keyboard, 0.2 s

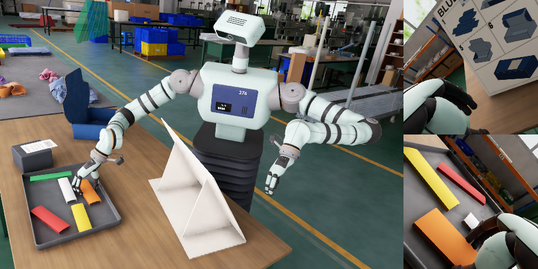R -346 646 882, 0 100 0, -79 0 -61, 35, tips 13 15 104, 17 62 105, 3 62 105. L 280 521 796, 0 100 0, 57 0 82, 32, tips 12 -17 104, 18 -61 105, 4 -62 105. Base. Camera 1462, 4 40 91, 100 -10 0

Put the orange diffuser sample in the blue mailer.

R> r5 x15 L> x1
